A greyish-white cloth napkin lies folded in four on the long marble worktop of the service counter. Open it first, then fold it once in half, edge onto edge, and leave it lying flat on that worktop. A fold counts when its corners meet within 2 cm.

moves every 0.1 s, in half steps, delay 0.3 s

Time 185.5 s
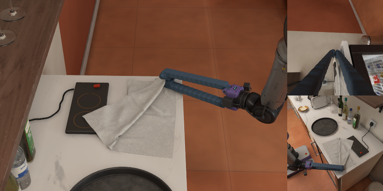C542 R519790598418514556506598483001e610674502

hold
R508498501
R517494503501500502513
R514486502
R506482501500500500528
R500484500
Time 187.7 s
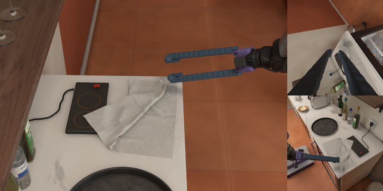C542 R523767583419545538517580443040e616631485

R441492473469504488500
R446494473471506487500
R449496470472506485500
R451500469474508484500
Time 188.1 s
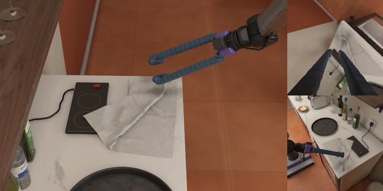C542 R509766578424560526523562425040e605624479

R449502467474508484500
R447502464474510482500
R447504464476512480500
R448506461478512479500
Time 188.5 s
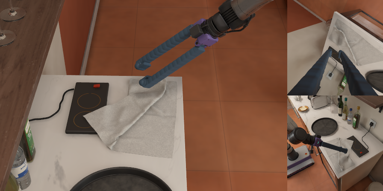C542 R497766571433572516525542413040e595621474

R448508461480514480500
R445508465484516477500
R440508464484516474500
R438510466486518473500
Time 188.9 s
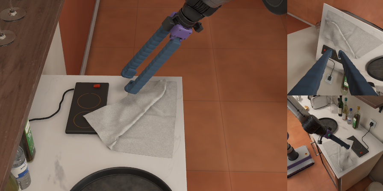C542 R485767563446584507522522405040e582623471

R437516471488520474500
R436516472490520473500
R441518476492518476500
R451520483496516481500
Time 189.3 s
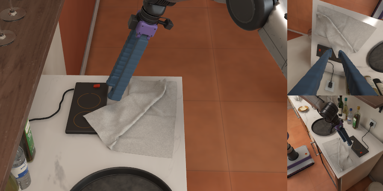C542 R472770555464593502512507401040e566630468

R458516486498514484500
R462514488499510488500
R462520488498504494500
R472514488
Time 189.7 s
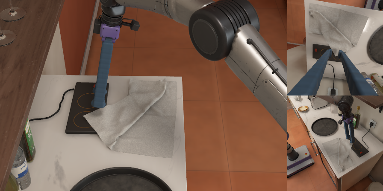C542 R459774550482598501500501400040e547649467

R486504495
R497496500
hold
hold
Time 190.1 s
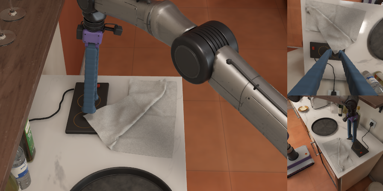C542 R452778548488599501497500400040e538665466

R502514499500500500500
R500534497500500497500
R498544497
R498538497500500497500
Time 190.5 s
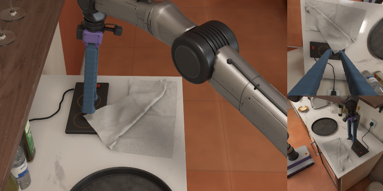C542 R452778548487599501497500400040e538665466

R502528499
R502524499
R502514499
R502506499
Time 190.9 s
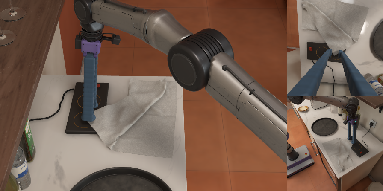C542 R452787547489599500497500400040e536671467

hold
hold
hold
R502502499500500500490
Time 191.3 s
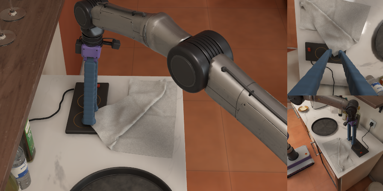C542 R452791547489599501497500400040e535672467

R502502499500500500490
R501502502500500500490
R501502502500500500490
hold
R502502499500500500497
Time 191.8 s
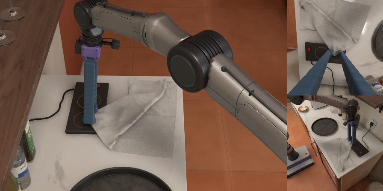C542 R451791547489599501497500400030e535672467

hold
hold
R503502500498500501491
R503502500498500501491
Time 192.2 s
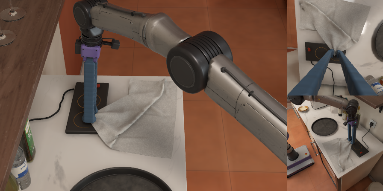C542 R451791547490599501496500400018e535672467

R501502502500500500495
hold
R502500499
hold
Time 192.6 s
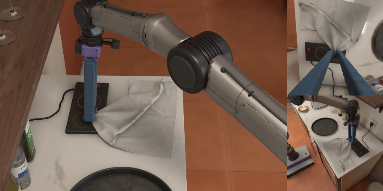C542 R451791547489599500496500400008e535673467

hold
hold
hold
hold
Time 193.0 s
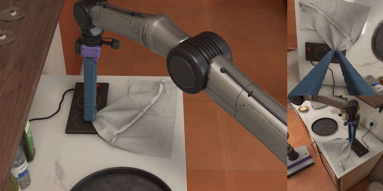C542 R451791547490599501496500400002e535673467

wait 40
R505496496
R509488496
R517478493501500504500
R527474486499500508500
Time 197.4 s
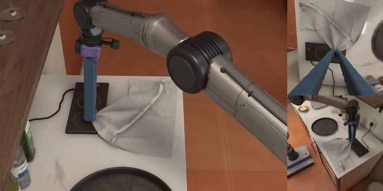C542 R451791547490599501496500400002e535673467

R528472485499500508500
R517486493
R505496496
hold
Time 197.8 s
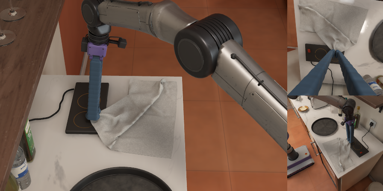C542 R456787544486599500496500400002e539660465

hold
hold
hold
hold
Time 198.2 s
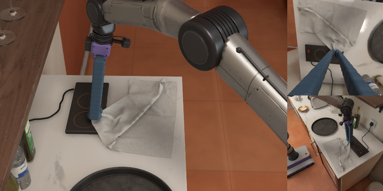C542 R457786544485599500497500400002e541654465

hold
hold
hold
hold
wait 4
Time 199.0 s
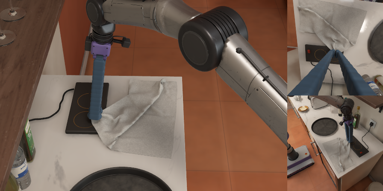C542 R457786544485599500497500400002e541655465

hold
hold
hold
hold
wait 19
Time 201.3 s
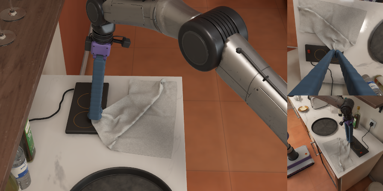C542 R457786544485599500497500400002e541655465

hold
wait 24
R504496499500500503500
R513496493499500508500
R524492485496500515500
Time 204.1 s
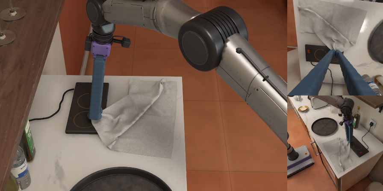C542 R457786544485599500497500400002e541655465

R535486477495494524500
R542484477495488528500
R544480483497482530500
R537478490500478527500
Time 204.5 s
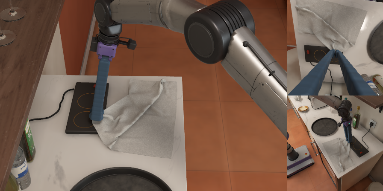C542 R459786542479598499497498400002e546647465

R534474495502476526500
R532468497502474526500
R532462497504474526500
R530460498505476528500
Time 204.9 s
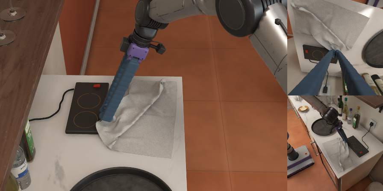C542 R468783539459591495510498400002e562632466

R529458496507478530500
R530458498508478529500
R530460498508478529500
R528464497509478530500
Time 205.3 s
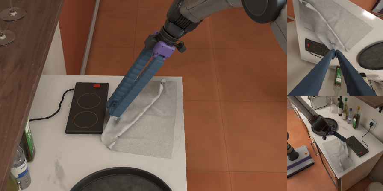C542 R474776538443582490527507404002e575627470

R529472499511480529500
R532478497512482531500
R534484495512482531500
R535494494512482531500
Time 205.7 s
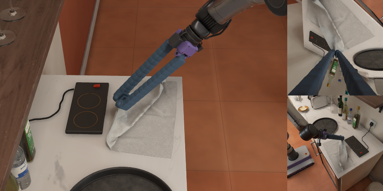C542 R481767538429569485539521410002e586627475

R535500490513484532500
R536506489515486531500
R540510484515488531500
R540512481516488533500
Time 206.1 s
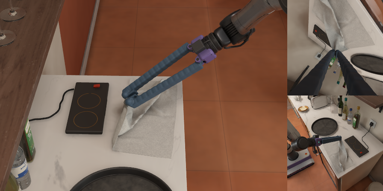C542 R488764537417553482544540419002e596632482

R539514479518490532500
R536516479518490532500
R535516480519492530500
R535520480520492528500
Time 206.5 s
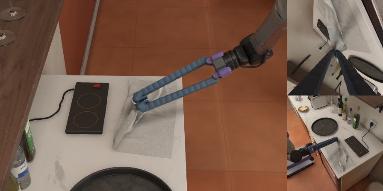C542 R496766534410538479540557428002e605644491

R537532476518494519500
R540548474517496510500
R541562468510496503500
R540570464
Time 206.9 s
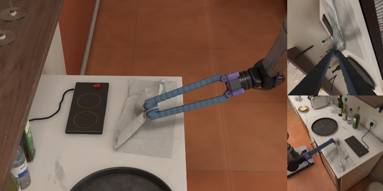C542 R505771530404518477528576442002e613659498

R539556448
R537532431
R528512440
R515504459
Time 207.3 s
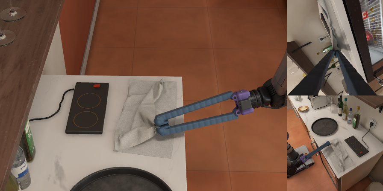C542 R514784523404515477525582449002e619670502

R505500479
hold
hold
hold
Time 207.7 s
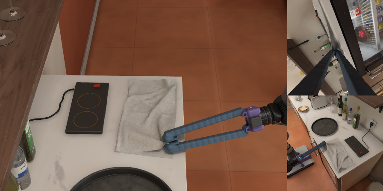C542 R520789512404515478524582448002e623670502

hold
hold
hold
R499500498
